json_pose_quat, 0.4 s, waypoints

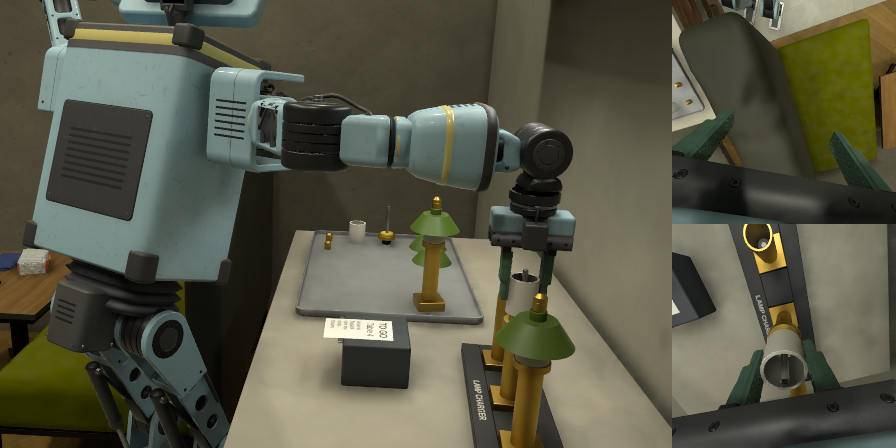R -24 -778 1022, 0 0 -100, 44 -90 0, 42. L 353 249 1213, 0 0 -100, 0 100 0, 110. Base. Camera -955 -1035 1382, 81 51 -28, 54 -84 4
{"right": {"position": [-0.024, -0.778, 1.022], "rotation": [0.000, -0.974, -0.226, 0.000], "gripper": 0.042}, "left": {"position": [0.353, 0.249, 1.213], "rotation": [0.000, 0.000, 1.000, 0.000], "gripper": 0.110}, "base": [0.000, 0.000, 0.000]}

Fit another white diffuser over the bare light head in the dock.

{"right": {"position": [-0.024, -0.778, 1.017], "gripper": 0.039}, "left": {"position": [0.354, 0.249, 1.213]}}
